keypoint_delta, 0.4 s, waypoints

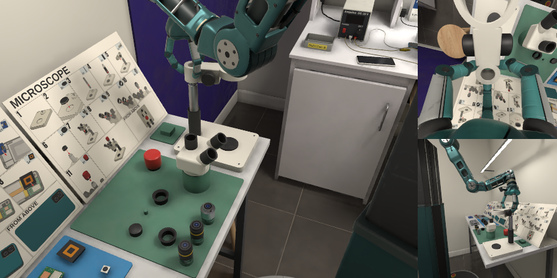R -50 438 835, 8 100 -1, -64 5 -77, 37, tips 0 -27 152, 25 15 152, -21 12 150. Base. Camera 677, -1 63 78, 100 1 0

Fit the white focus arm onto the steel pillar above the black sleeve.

R497535500497500486512500512t501522490i474479483m521489490 B500500500
